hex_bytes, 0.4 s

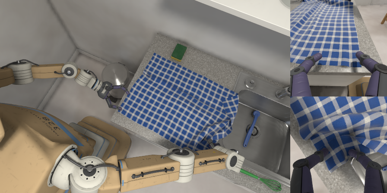R 326 1029 29, -14 97 22, 85 0 53, 46, tips 0 -31 146, 0 31 146. L -104 1001 283, 78 53 -33, -40 0 -92, 78, tips 0 48 146, 0 -47 146. Camera 1956, 1 96 29, 100 -1 0

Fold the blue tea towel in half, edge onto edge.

7FE80980B800800800ED38008A77DB8007277CF80280080480080080060C800800800800800800
